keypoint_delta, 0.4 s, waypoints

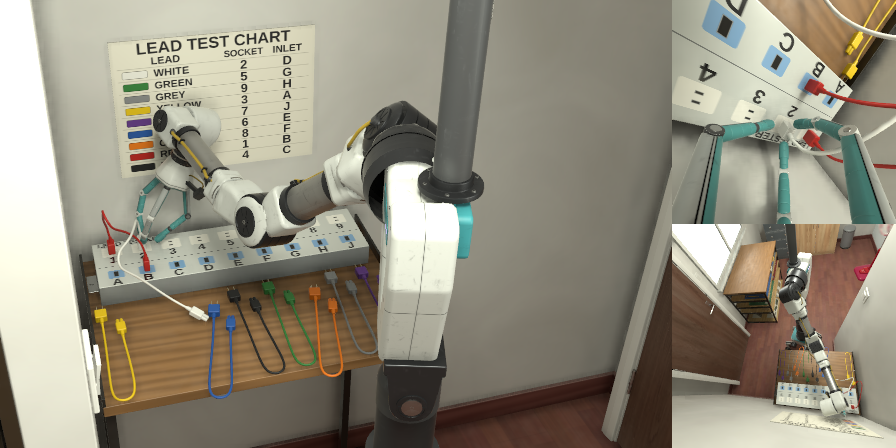R -382 1213 1749, -42 90 -13, -86 -44 -27, 34, tips 0 -23 199, 20 11 200, -20 11 199. Base. Camera 2116, 2 56 83, 100 -3 0

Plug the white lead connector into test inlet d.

R537482418583505518560538538t500500500i500500500m500500500 B500500500
